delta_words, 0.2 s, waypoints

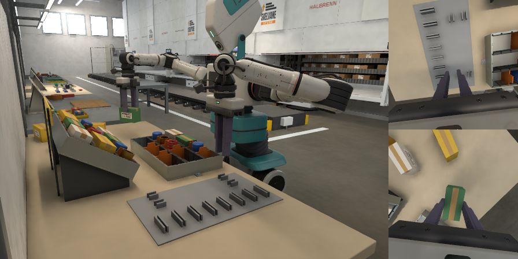R -338 257 1405, 0 100 0, 47 0 88, 53. L 90 272 794, 0 100 0, -52 0 85, 24. Base. Camera 1259, 0 25 97, 100 -1 0

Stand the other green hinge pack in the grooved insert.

R right 26 up 3 near 47 tipnear 1 cw 5 close 10 L right 0 B500500500
